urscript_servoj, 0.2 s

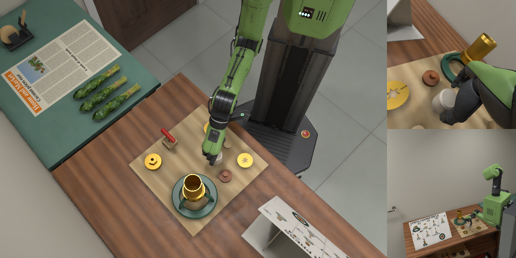R joints -6 2 109 -66 3, 451 -170 68, 0 0 -100, 100 -4 0, 38, tips 15 11 124, 15 83 125, 6 44 74, -10 40 66. Torso joints 848. Camera 912 -24 1271, -39 -19 -90, -36 93 -4
servoj([-0.1060, 0.0370, 1.8962, -1.1483, 0.0610])
rq_move(154)
set_thumb([0.015, 0.011, 0.124])
set_index([0.015, 0.083, 0.125])
set_middle([0.006, 0.044, 0.074])
set_ring([-0.010, 0.040, 0.066])
set_torso([0.848])

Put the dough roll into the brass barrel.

servoj([-0.1074, 0.0357, 1.8831, -1.1335, 0.0602])
rq_move(146)
set_thumb([0.015, 0.008, 0.124])
set_index([0.015, 0.085, 0.125])
set_ring([-0.010, 0.040, 0.067])
